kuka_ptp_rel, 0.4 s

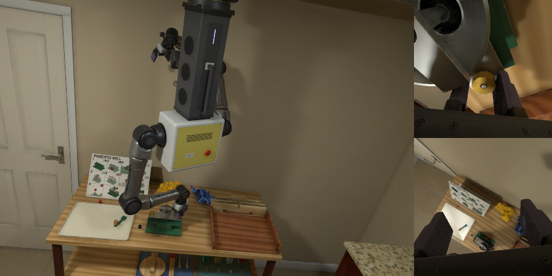R joints 142 14 -85 78 -75 99 58, 450 -10 997, 58 5 -81, 14 -99 4, 94. L joints -4 15 -88 106 -3 -90 -73, 27 -22 121, 0 0 -100, 32 -95 0, 33. Torso joints 774. Base. Camera -1129 753 1315, 72 -55 -42, -54 -82 16

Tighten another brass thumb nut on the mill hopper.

L: PTP_REL {A1 0.18, A2 0.02, A3 -0.22, A4 0.01, A5 0.14, A6 0.01, A7 -0.42}
L: GRIP(0.0)
